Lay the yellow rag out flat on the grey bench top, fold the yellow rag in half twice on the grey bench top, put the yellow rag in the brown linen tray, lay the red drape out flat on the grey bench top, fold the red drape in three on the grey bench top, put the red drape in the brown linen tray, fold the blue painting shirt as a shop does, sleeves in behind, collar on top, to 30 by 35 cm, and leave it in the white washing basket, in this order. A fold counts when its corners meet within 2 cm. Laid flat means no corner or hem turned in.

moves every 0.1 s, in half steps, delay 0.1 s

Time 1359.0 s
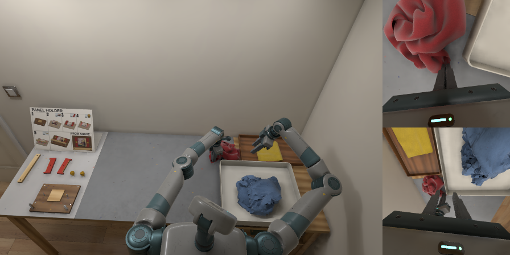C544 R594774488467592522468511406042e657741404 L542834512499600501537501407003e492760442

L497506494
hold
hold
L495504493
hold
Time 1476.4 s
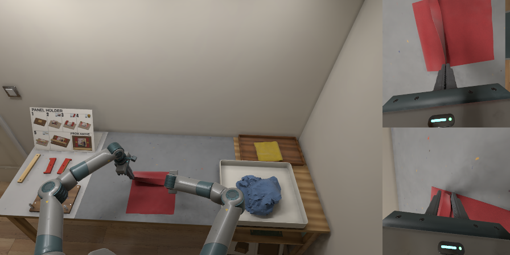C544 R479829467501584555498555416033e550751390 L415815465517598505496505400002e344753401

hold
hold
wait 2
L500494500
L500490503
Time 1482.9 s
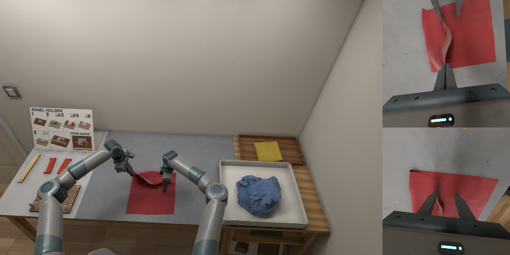C544 R464828457483598496497495400056e533752397 L417812468525597506496507400002e343754400

R501498484 L501518484504500493500
R502498483 L502518483504500493500
R502498483 L503520484503500494500
R501496484 L503520484503500494500
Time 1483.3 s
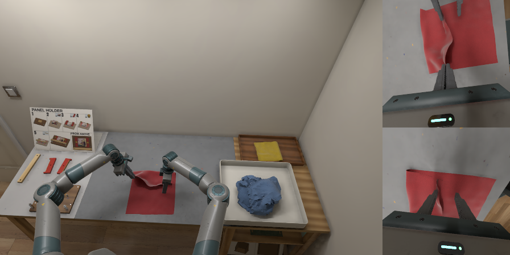C544 R464828455483598496497495400056e535752396 L417816465529595508497509400002e339757398

R502498486 L503520484501500496500
R501498487 L501516487501500496500
R501498490 L501510490
L501504493500500497500
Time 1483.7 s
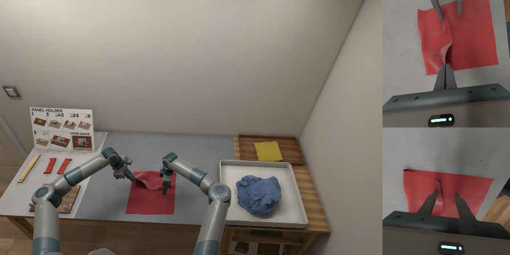C544 R464828453483598496497495400056e536752396 L417819464531595509497510401002e337759397

hold
hold
hold
hold
R504492498503500500494
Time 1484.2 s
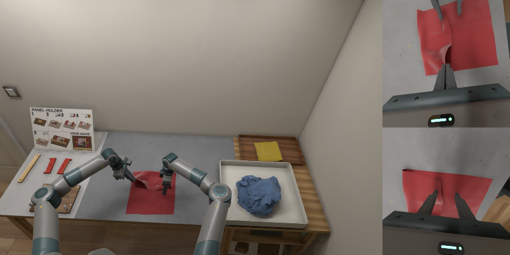C544 R464828453483598496497495400056e536752396 L417819463532594508497510401002e336760397

R508486500
R517478502507500501500
R523474505508500500500
R531480507509500502500 L501498499
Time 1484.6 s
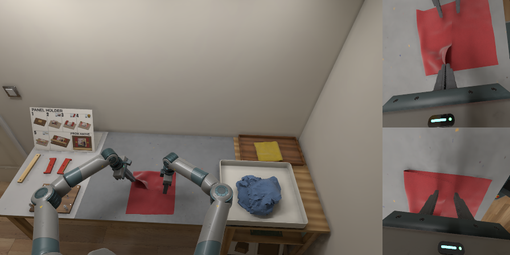C544 R465826453482598498497497400050e537751395 L417819463532594508497510401002e336760397

R536486508
R537494510502500507500
R536496511502500510500
R530498508501500511500
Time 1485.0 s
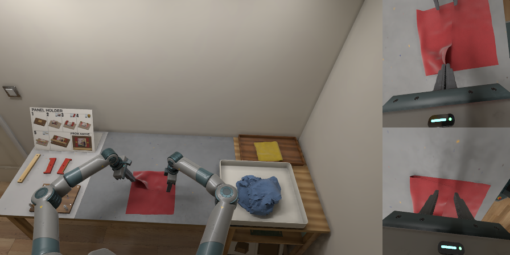C544 R472824455480598501497500400050e544750393 L417819463532595508497510401002e336760397

R523496507500500508500
hold
R506496500
hold
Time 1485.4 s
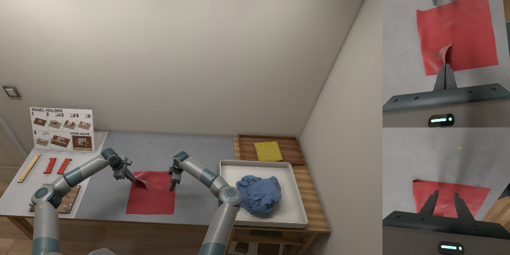C544 R474824456476597501497500400050e547751392 L417819463532595508497510401002e336760397

hold
R499500499500500500460 L500500494503498503500
R496502499501500499460 L500504492504498504500
R491504498501500496471 L495510487509496508500
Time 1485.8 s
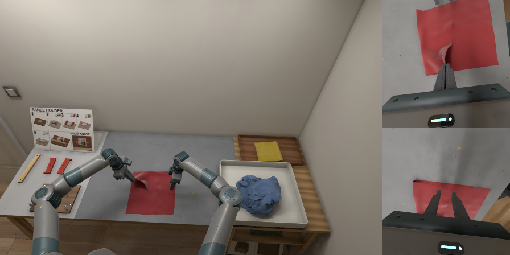C544 R474824456476597501497500400009e547752392 L417820463531595509498511401002e336760396

R486506495 L494514486509494511500
R483508495500500494500 L492518485509494514500e499494499
R480510495501500493500 L492520485508494515500
R481512497500500492500 L492524485505496515500
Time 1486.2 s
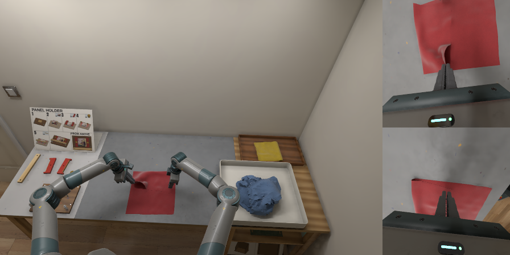C544 R472825456478598501497500400004e545751392 L416822461525596514500515401002e335760396

R483514498500500492500 L492526485504496517500
R483516498500500492500 L491528486501498517500
R484518497501500490500 L491528489497498519500
R484518497501500490500 L490530491492498517500
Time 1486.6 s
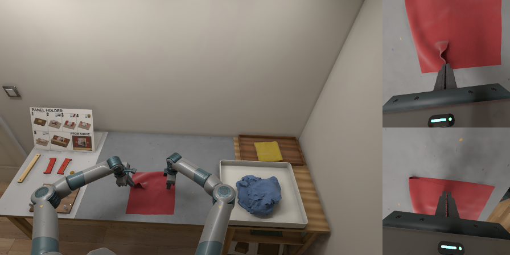C544 R469828456484599501497500400004e539751395 L414827459514598516500516401002e337759397

R487518496501500490500 L492528490491498516500
R491516498 L492522490491500513500
R496512499500500494500 L494514492493500510500
hold
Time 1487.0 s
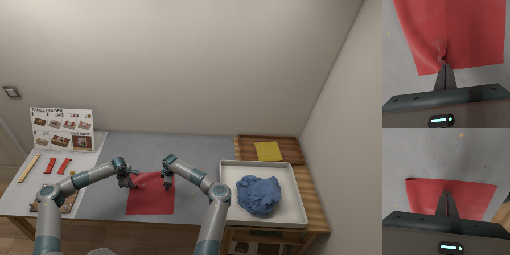C544 R467831456488599501497501400004e536752396 L413831458507599512499512401002e340759398

hold
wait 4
L500500497
L500502497
hold
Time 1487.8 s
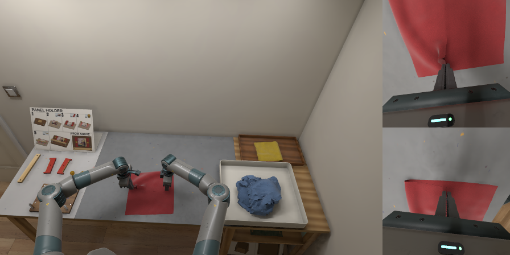C544 R467832456489599501497500400004e535752396 L413832458505599511499511401002e342759399

hold
L500500500
hold
hold
L500500497
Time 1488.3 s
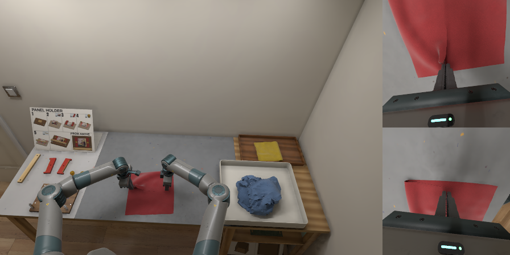C544 R467832456489599501497500400004e535752396 L413832458505599510499510401002e342759399

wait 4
R500500497 L501502499
hold
R500502497
hold
R500502497
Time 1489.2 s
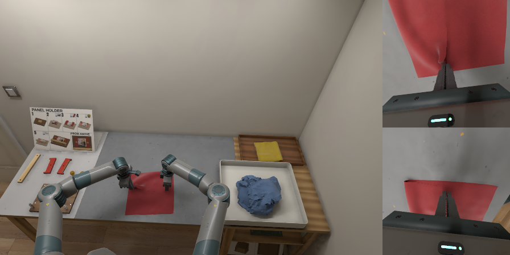C544 R467832456489599501497500400004e535752396 L413832458505599511499511401002e342760399

hold
L500502497
hold
hold
hold
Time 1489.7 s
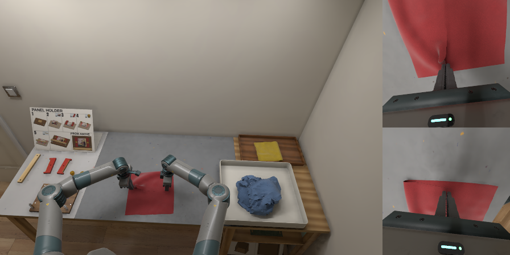C544 R467833456489599501497500400004e535752396 L413833458506599511499511401002e342760399

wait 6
L500504500
hold
L500502497
hold
hold
hold
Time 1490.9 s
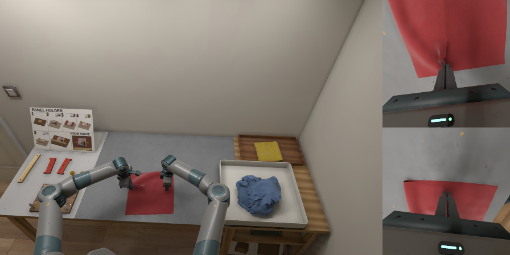C544 R467833456489599501497500400004e535752396 L413833458506599511499511401002e342760399

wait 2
R500500500
hold
R499502499
R500502497 L500502500
R500502497
R500502497
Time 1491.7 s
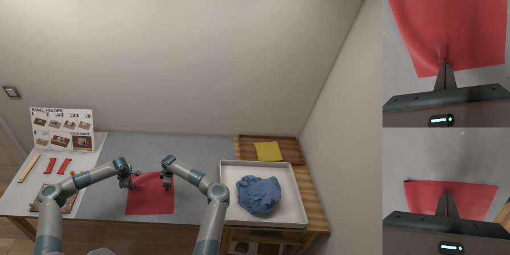C544 R467833456489599501497500400004e534753396 L413833458506599511499511401002e342760399

R501504499 L500502497
hold
R500502497
hold
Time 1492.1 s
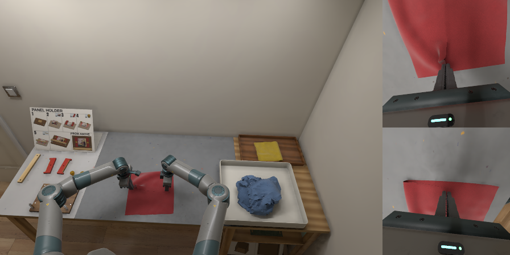C544 R467833456489599501497501400004e534753396 L413833458506599511499511401002e342760399

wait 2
R501500499
R506500500
R507502501
R511502502
R513502504
R514502505
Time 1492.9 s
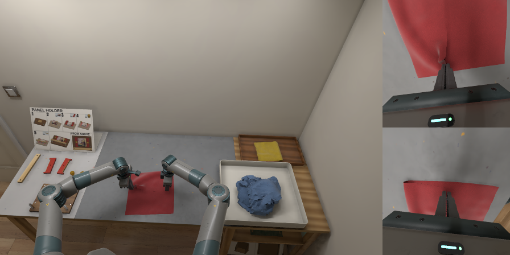C544 R467833456489599501498500400004e535753396 L413833458506599511499511401002e342760399

R514502505
R516502503
R516502503
R516502503
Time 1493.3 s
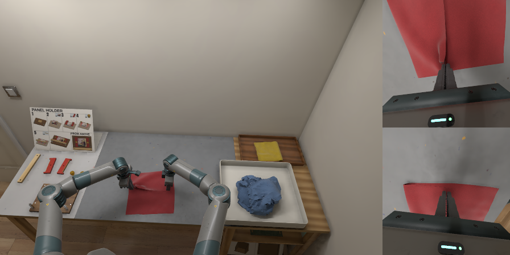C544 R470833457489599501497500400004e536753396 L413833458506599511499511401002e342760399

R514502502
R513502504
R511504502
R510502501
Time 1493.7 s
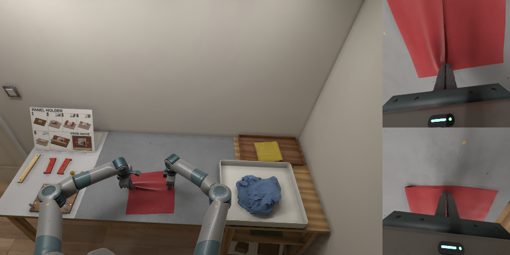C544 R471833458489599501498500400004e536753396 L413833458506599511499511401002e342760399

hold
hold
hold
hold
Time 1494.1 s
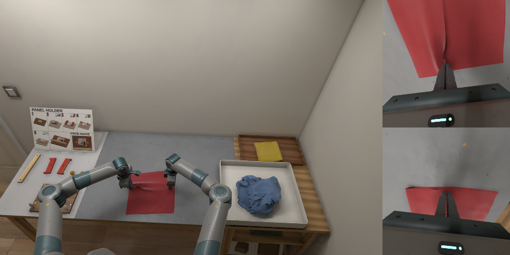C544 R472833458489599501498500400004e537753395 L413833458506599511499511401002e342760399

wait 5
L499498499504500498500
L499498499508498497500
L497494497515498495500
L496490496522496493500
L494488495528496490500
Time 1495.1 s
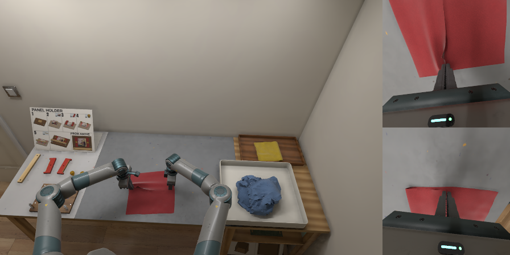C544 R472833458489599501498500400004e537753395 L413832458508598516500516401002e338760397

L494490495531496490500
L497492494532498491500
L497496494532498491500
L498498493532498491500
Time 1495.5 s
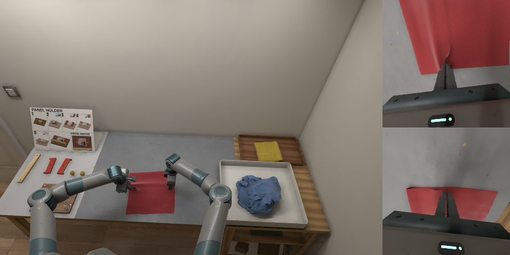C544 R472833458489599501497500400004e537753395 L412831457512594533503533405002e329762392

L497500492532498491500
L500500492534498493500
L500500492534498493500
L501500493534498493500
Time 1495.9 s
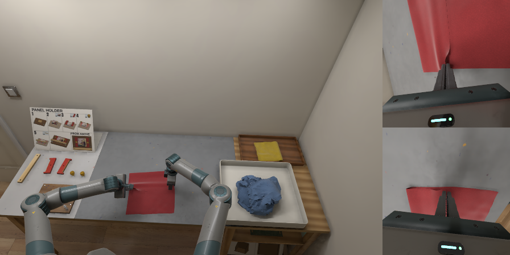C544 R472833458489599501497500400004e537753395 L411831456515587547506547412002e324765389

L500500494532498494500
L501498496527498494500
L501498496520498496500
hold
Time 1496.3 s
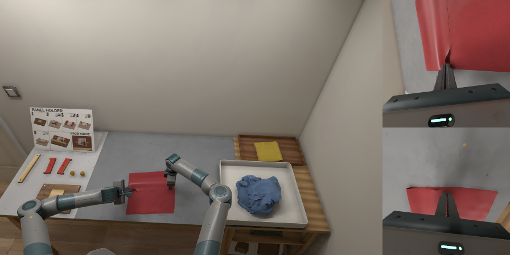C544 R472833458489599501497500400004e537753395 L411831455518575563509563423002e320772384

hold
hold
hold
L502494504500500500516
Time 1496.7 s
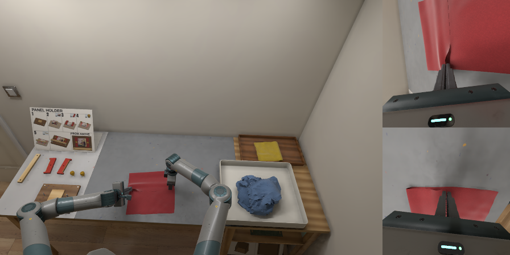C544 R472833458489599501497500400004e537753395 L411831455518573566510565425002e319773383

L500490508
R501504499 L500498506
hold
R501502499
